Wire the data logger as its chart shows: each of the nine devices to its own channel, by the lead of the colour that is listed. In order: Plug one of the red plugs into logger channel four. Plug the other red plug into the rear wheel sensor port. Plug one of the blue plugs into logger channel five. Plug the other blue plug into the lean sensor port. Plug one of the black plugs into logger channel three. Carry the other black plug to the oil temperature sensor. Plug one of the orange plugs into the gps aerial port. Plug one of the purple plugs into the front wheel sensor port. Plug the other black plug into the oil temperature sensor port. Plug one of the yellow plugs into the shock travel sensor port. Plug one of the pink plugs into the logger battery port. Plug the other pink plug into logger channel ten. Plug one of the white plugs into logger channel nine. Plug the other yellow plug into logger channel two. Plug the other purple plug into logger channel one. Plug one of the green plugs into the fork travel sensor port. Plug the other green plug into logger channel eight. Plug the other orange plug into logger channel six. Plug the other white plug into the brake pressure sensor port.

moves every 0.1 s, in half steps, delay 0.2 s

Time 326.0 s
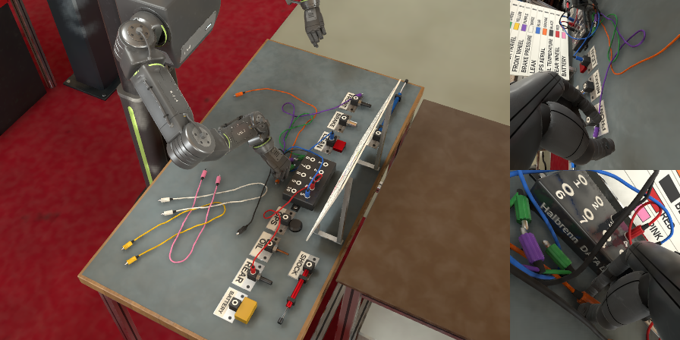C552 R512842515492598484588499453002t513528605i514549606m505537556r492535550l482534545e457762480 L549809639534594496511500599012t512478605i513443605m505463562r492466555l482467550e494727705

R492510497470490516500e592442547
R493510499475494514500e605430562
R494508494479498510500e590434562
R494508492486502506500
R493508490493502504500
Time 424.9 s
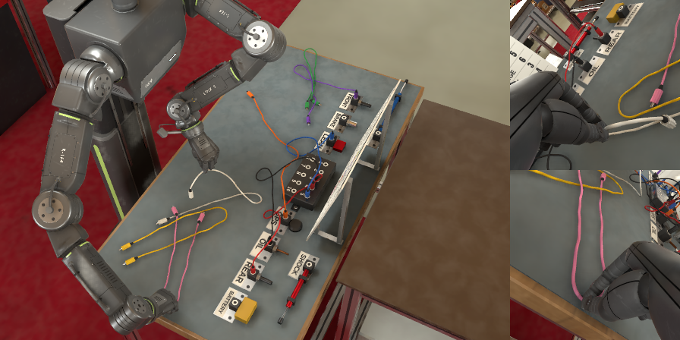C552 R434843407500600501554500584000t513536604i514543605m505537561r491534554l482533549e382766436 L460815505500600499433500574000t511464605i514457605m506463556r491465549l482465544e503730540

L538502552503478500500e503466503
Re496500499 L532504544503486500500
L525504537501492499500e510484513
Re494504497 L520504528
L514500517
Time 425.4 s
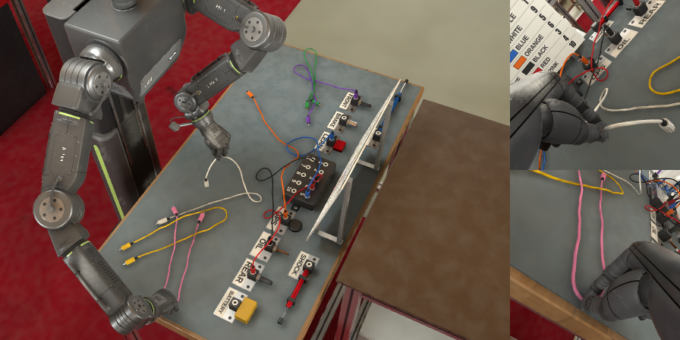C552 R434843407499600500554500584000t513535604i514543605m505537562r491534554l482533549e381766436 L469815517500600500421500561000t511464605i514457605m506463556r491465549l482465544e503721539

L508500508500498500500
hold
hold
Rr500500501 L500502503
hold
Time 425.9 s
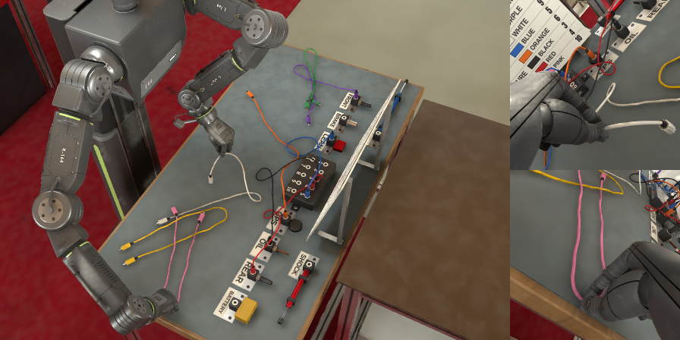C552 R434843407499600501554500584000t513535604i514544605m505537562r491534554l482533549e382766436 L471815519500600500420500560000t511464605i514457605m506463556r491465549l482465544e504720540

hold
hold
hold
hold
hold
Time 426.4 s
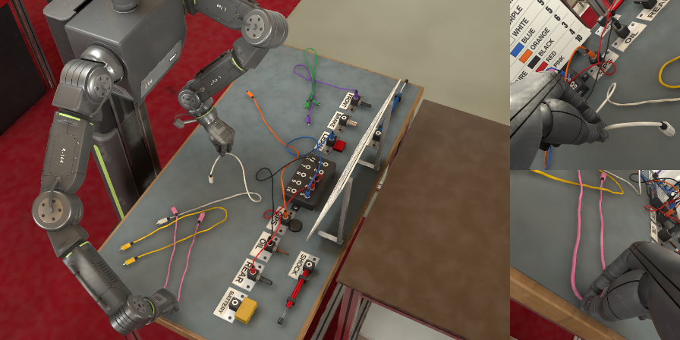C552 R434843407500600501554500584000t513535604i514544605m505537562r491534555l482533549e382766436 L471815519500600500420500560000t511464605i514457605m506463556r491465549l482465544e504720540

hold
hold
hold
hold
hold
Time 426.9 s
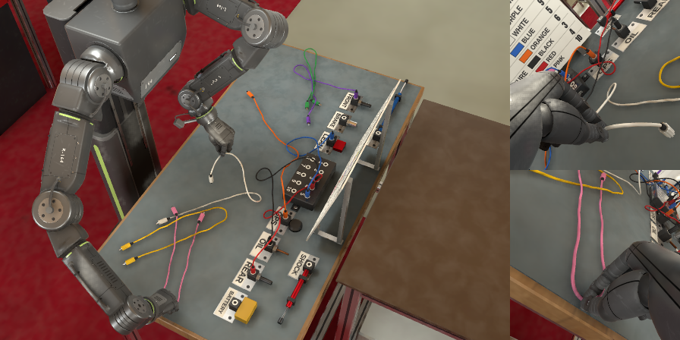C552 R434843407500600501554500584000t513535604i514544605m505537562r491534555l482533549e382766436 L471815519500600500420500560000t511464605i514457605m506463556r491465549l482465544e504720540

hold
hold
hold
hold
hold
